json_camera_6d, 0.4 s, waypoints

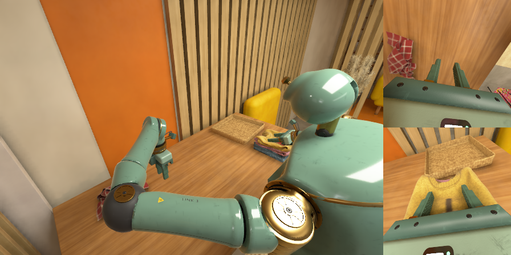R 506 63 1102, -56 8 82, 75 -37 55, 68. L -116 184 712, 7 86 50, 66 34 -67, 32. Base. Camera 1477, -6 -87 -50
{"right": {"position": [0.506, 0.063, 1.102], "rotation": [-0.353, -0.924, -0.147, 0.746, -0.373, 0.551], "gripper": 0.068}, "left": {"position": [-0.116, 0.184, 0.712], "rotation": [0.748, -0.374, 0.548, 0.660, 0.335, -0.672], "gripper": 0.032}, "base": [0.000, 0.000, 0.000]}

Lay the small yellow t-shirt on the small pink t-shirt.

{"right": {"position": [0.508, 0.071, 1.107], "rotation": [-0.355, -0.925, -0.135, 0.747, -0.368, 0.554], "gripper": 0.068}, "left": {"position": [-0.116, 0.184, 0.712], "rotation": [0.748, -0.374, 0.549, 0.660, 0.335, -0.672], "gripper": 0.032}, "base": [0.000, 0.000, 0.000]}
